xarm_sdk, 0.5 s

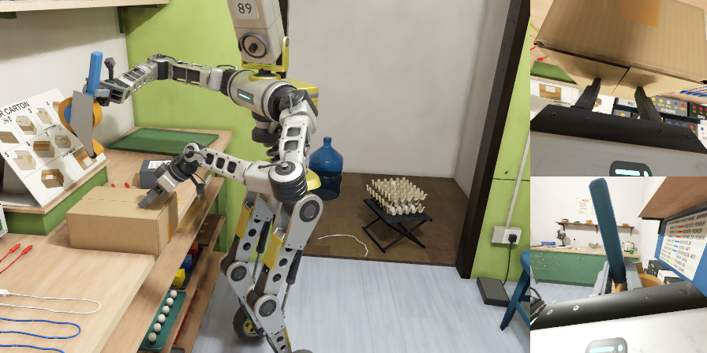R 566 -41 420, 50 85 18, 80 -53 28, 22. L 474 101 130, 60 -42 -68, 57 82 0, 60. Base. Camera 733 1264 675, -45 -81 -38, -88 48 1
right.set_servo_cartesian([565.5, -40.8, 419.8, 57.5, -70.4, -179.6])
right.set_gripper_position(169)
left.set_servo_cartesian([473.8, 100.6, 130.0, -179.9, 47.3, 145.5])
left.set_gripper_position(464)
base.move(0.0, 0.0, 0.0)

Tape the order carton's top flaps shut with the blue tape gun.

right.set_servo_cartesian([575.0, -48.3, 436.6, 54.6, -65.3, -177.2])
right.set_gripper_position(2)
left.set_servo_cartesian([473.7, 101.7, 123.6, -179.7, 46.5, 145.7])
